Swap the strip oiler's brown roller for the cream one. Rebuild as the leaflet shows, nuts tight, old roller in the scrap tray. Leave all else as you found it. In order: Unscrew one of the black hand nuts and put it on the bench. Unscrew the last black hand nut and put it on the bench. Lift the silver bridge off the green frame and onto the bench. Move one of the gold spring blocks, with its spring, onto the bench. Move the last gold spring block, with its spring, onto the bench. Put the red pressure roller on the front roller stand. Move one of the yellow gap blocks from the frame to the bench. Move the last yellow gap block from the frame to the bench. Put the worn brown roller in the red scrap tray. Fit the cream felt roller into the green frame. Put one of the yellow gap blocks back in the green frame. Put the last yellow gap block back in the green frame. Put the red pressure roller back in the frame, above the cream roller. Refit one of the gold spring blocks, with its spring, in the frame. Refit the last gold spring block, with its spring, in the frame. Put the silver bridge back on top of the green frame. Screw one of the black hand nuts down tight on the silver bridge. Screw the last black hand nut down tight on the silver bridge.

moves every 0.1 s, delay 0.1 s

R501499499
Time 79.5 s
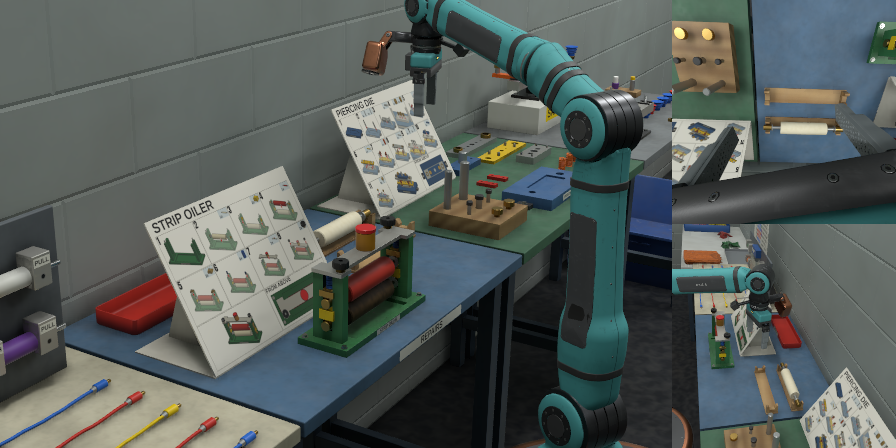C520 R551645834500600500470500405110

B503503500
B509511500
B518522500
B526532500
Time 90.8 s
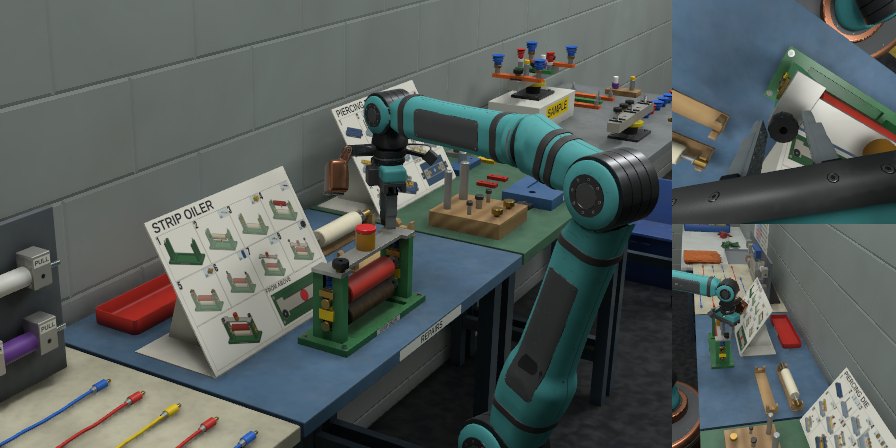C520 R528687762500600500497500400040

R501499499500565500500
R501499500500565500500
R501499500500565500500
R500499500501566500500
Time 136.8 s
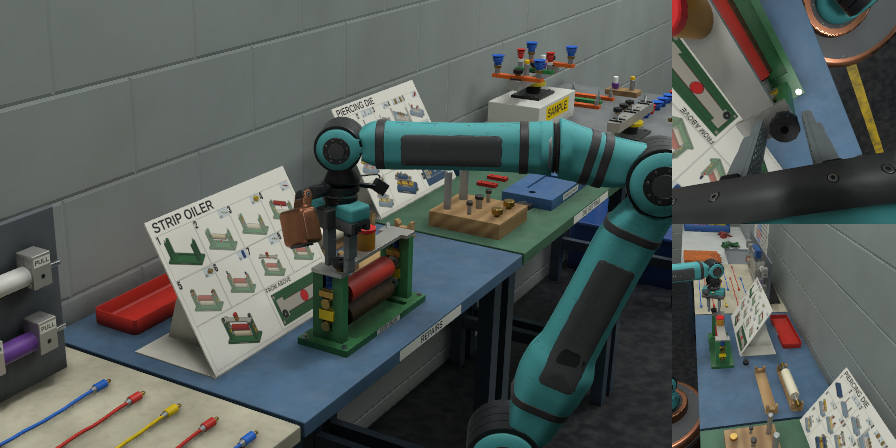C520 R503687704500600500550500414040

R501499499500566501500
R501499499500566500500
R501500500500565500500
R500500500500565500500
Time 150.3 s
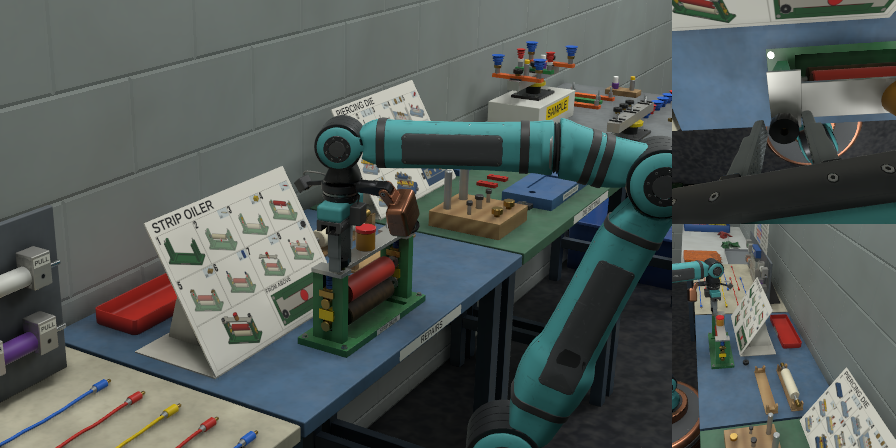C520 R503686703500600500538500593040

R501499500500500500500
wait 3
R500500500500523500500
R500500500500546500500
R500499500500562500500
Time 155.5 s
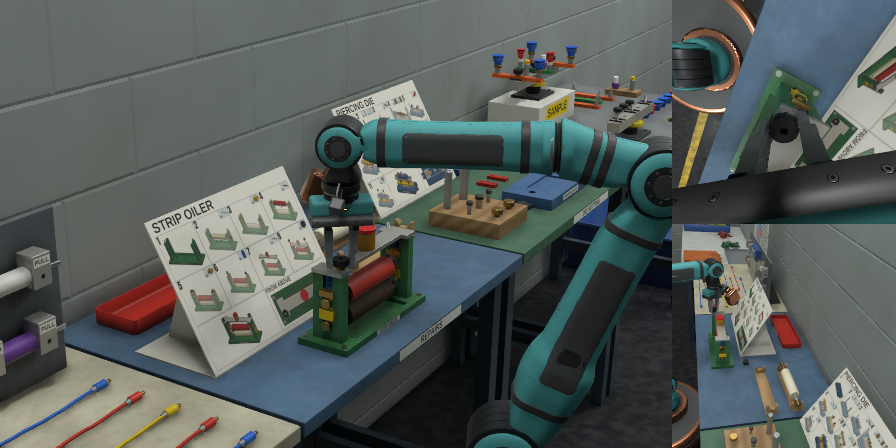C520 R503686703500600500405500467030

R500498500500437500500
R500498500500437500500
R500497500500437500500
R500497500500437500500
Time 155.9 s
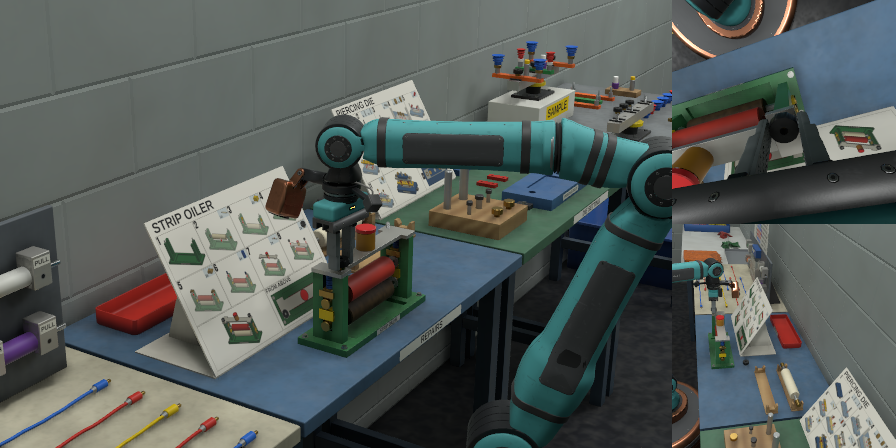C520 R503686703500600500458500409030

R500497500500437500500
R500497500500437500500
R500497500501437500500
R500497500501437500500
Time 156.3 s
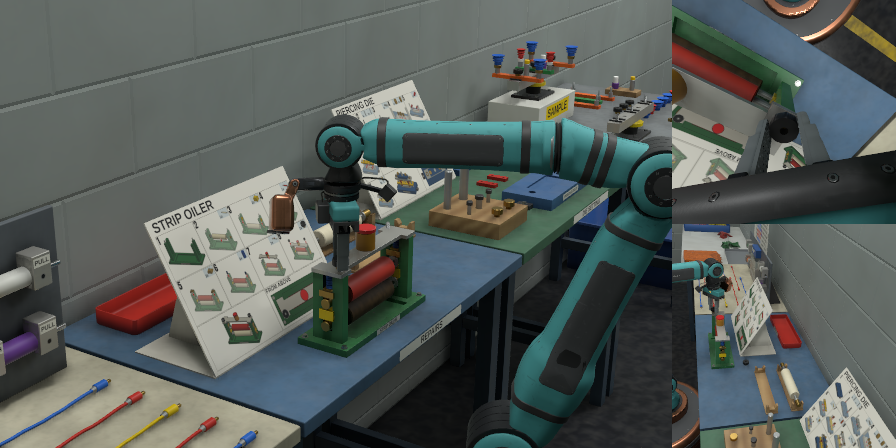C520 R503686704500600500536500407030

R500498500500441500500
R500499500500459499500
hold
hold
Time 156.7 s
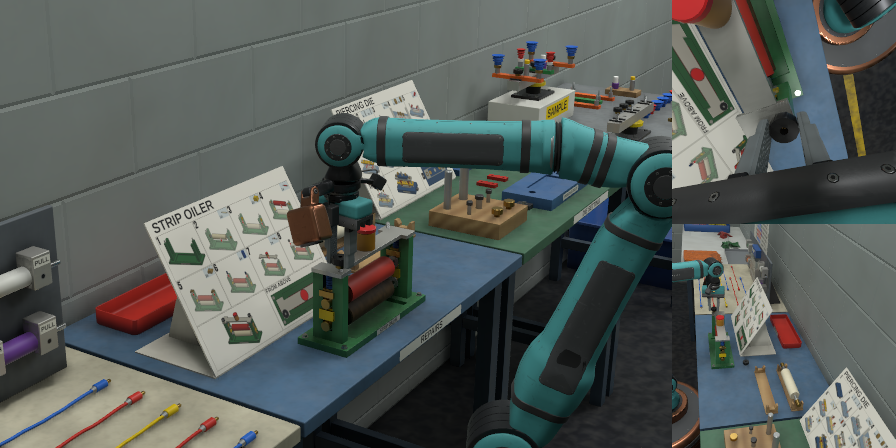C520 R503686704500600501580500439030

hold
hold
R501492500
R500485499500499501500
R495485495500497501500
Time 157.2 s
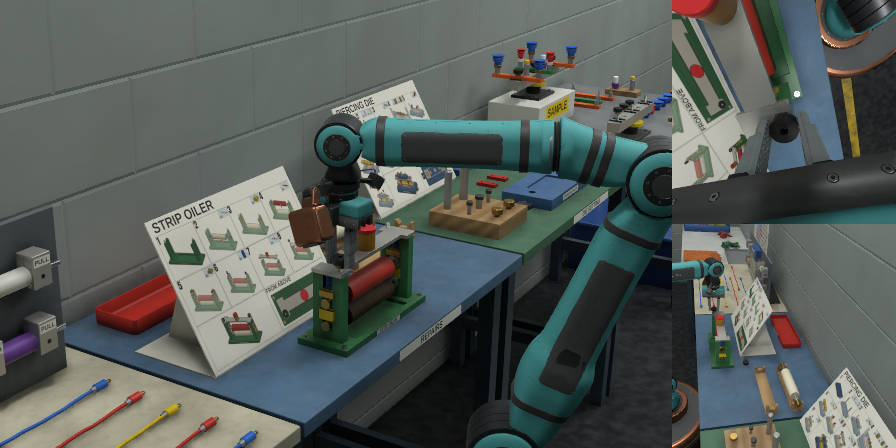C520 R503684704500600501580500440030

R488493489500494500500
R478509482500490500500
R471523476500486500500
R466534473499483500500
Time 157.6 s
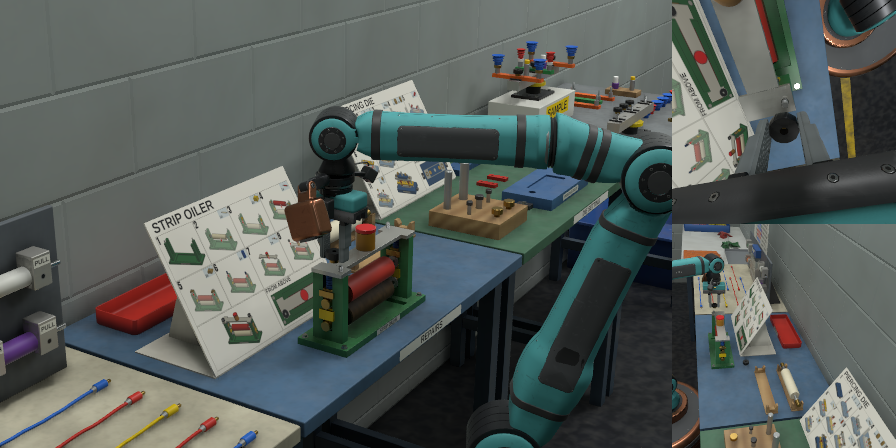C520 R498684699500600501585501447030

R465538471499482500500
R465541471499482500500
R465541471499482500500
R465542472499481501500
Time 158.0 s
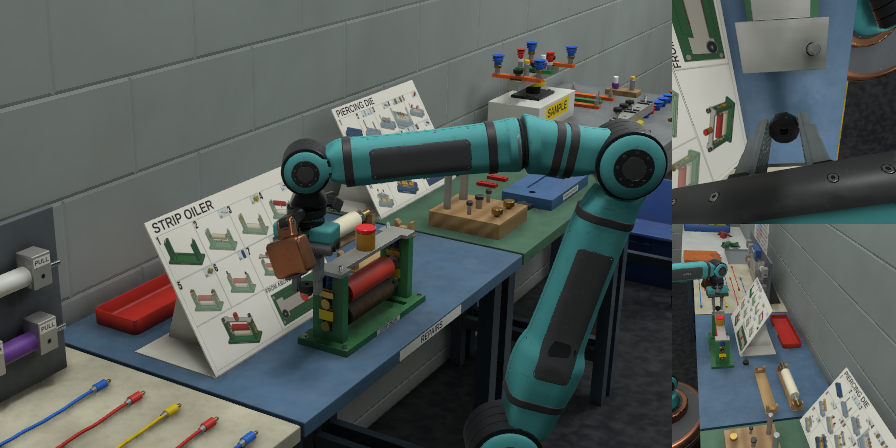C520 R485698689500600501595500467030

R466542472500481501500
R469543474500483501500
R473542478500486500500
R483536486499491500500
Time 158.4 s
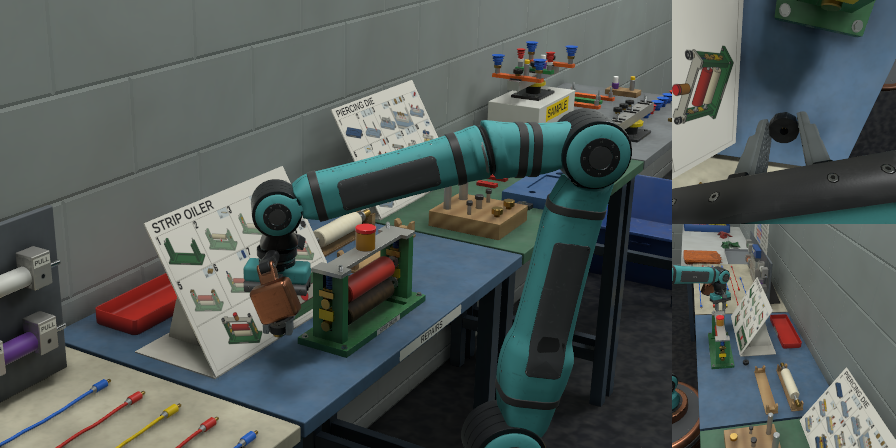C520 R473713679500600501599500489030

R492526493
R499514498
hold
hold
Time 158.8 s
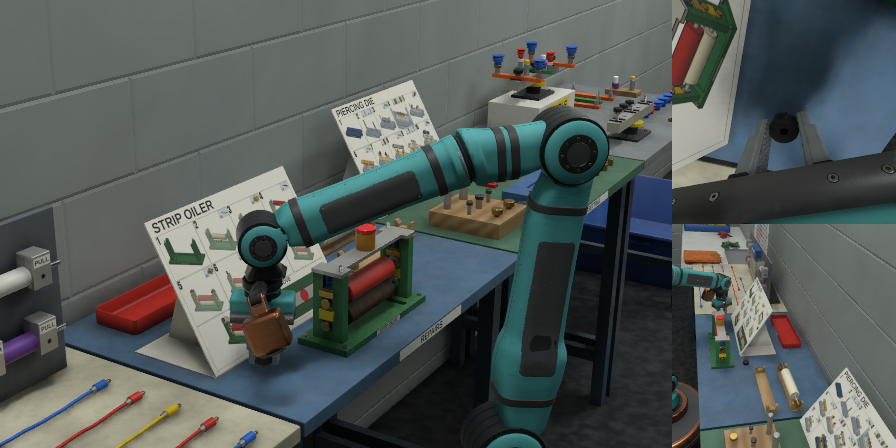C520 R469722676500600500600500495030

hold
R501502500499500500500
R501506500498500500500
R501509501497500500500
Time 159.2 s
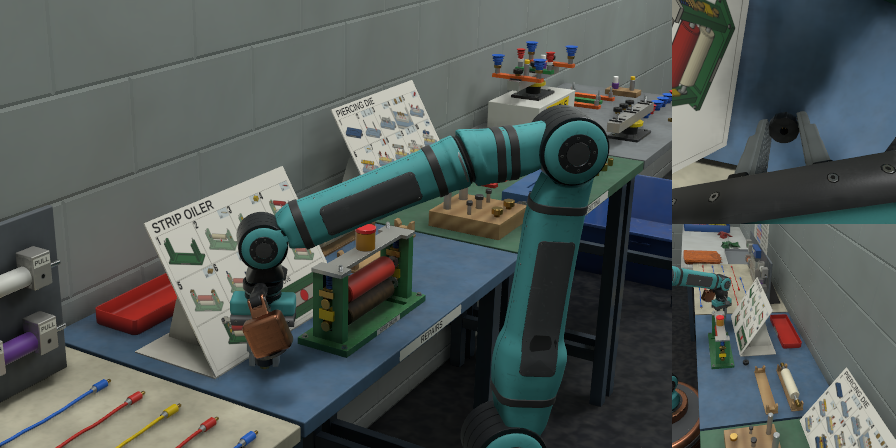C520 R470723676500600500600500495030

R501509501
hold
R501502500499500501516
hold
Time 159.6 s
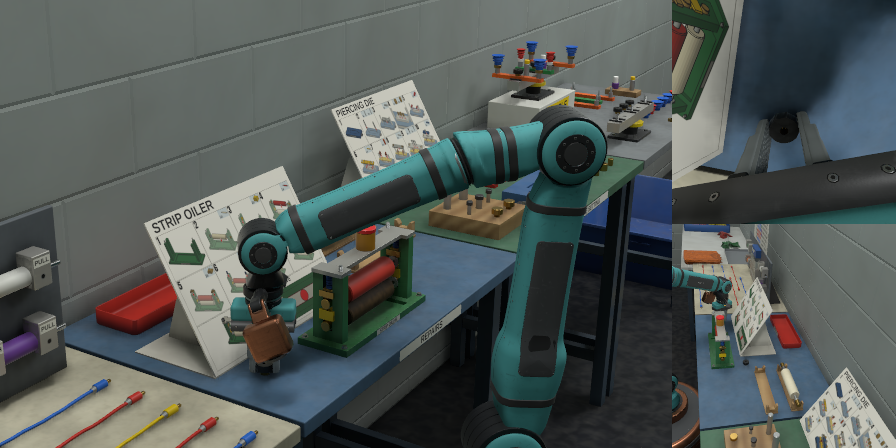C520 R470726677500600497600500495032

hold
hold
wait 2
R501490500
R501480501500500500510
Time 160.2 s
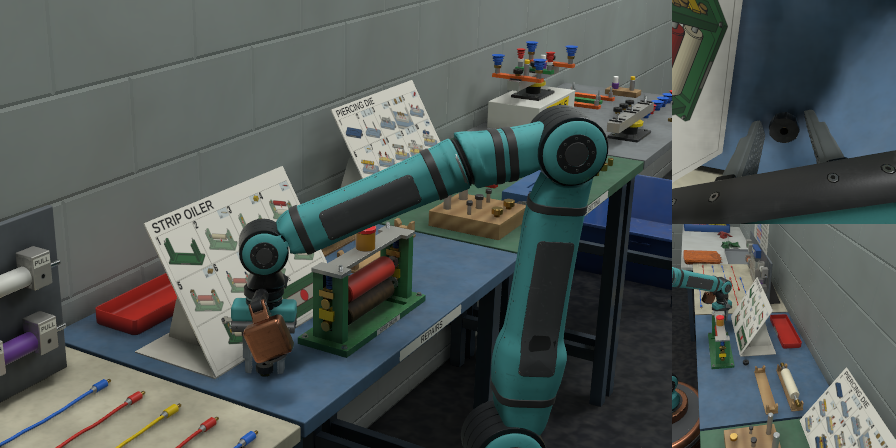C520 R470726676500600497600500495046

R504465504500501500500
R508454508500503500500
R514447515501506500500
R519444522501509500500
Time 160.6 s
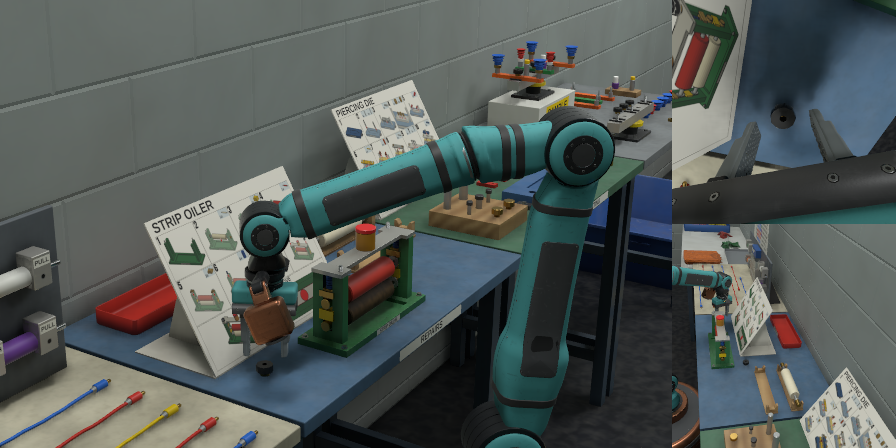C520 R471714678499600496600500493056

R523445527501510500500
R526448531501511500500
R529453534501511499500
R532458538501512499500
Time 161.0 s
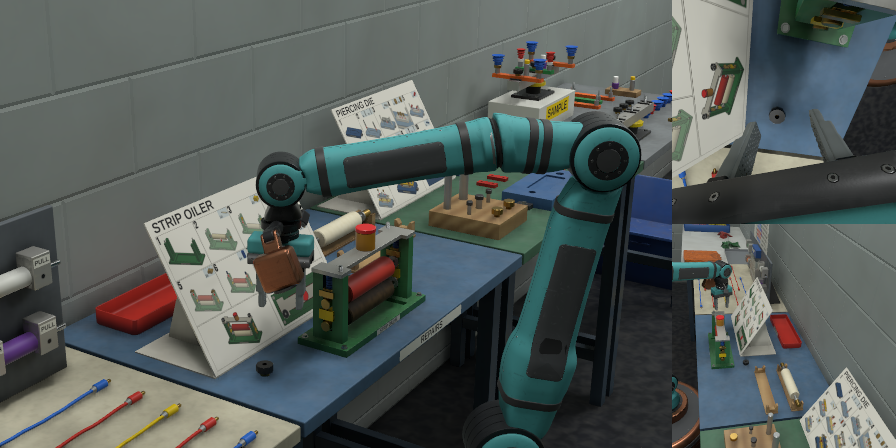C520 R479694688499600497598501480056

R536465542501512499500
R539472546502511500500
R541478548502511499500
R541481549502511499500
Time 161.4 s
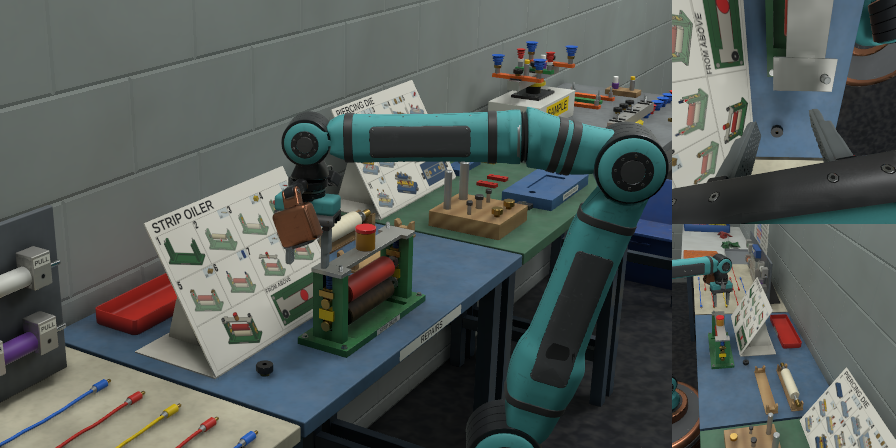C520 R492682704499600498594501466056

R541482549502511499500
R541482549502511499500
R540484547502510499500
R536488543501509499500
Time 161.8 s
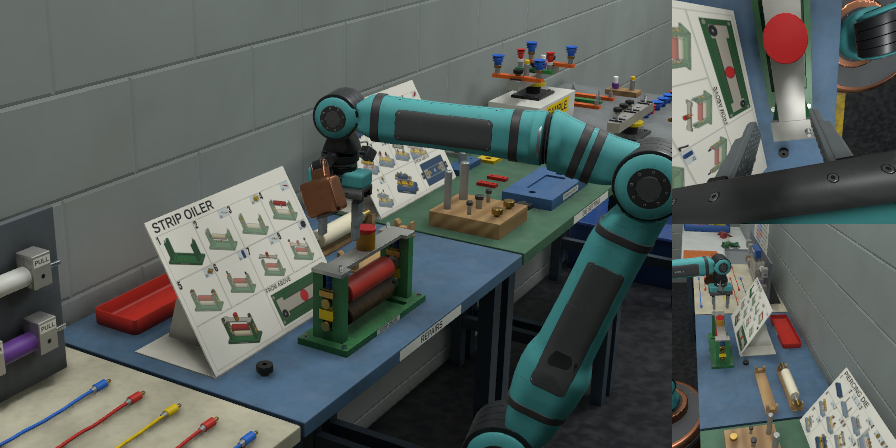C520 R506675722499600499589500454056

R527502532501507499500
R517518520
R509532510502502499500
R504538504
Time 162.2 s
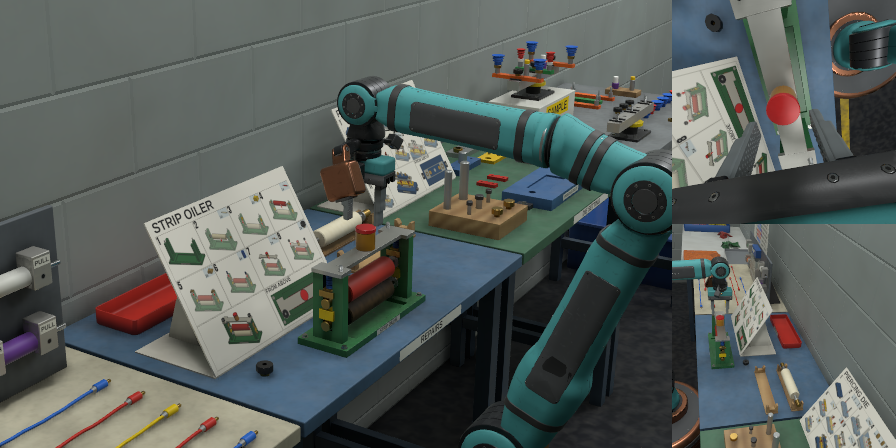C520 R515678732500600499585500447056

R501535501
R500528500
R500516500
hold
